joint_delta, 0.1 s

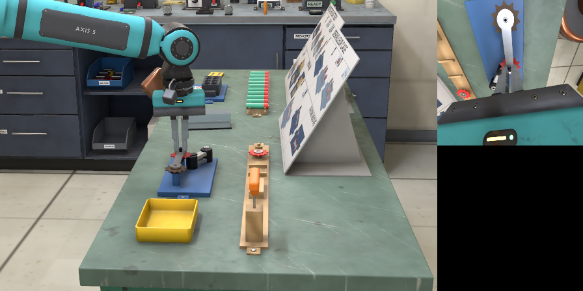R joints -21 -1 104 0 76 -77, 608 212 72, 0 1 -100, -99 -14 0, 7. Camera 785 -1182 556, -6 94 -33, 100 6 -1

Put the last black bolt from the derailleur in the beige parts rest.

R499500494494510475493
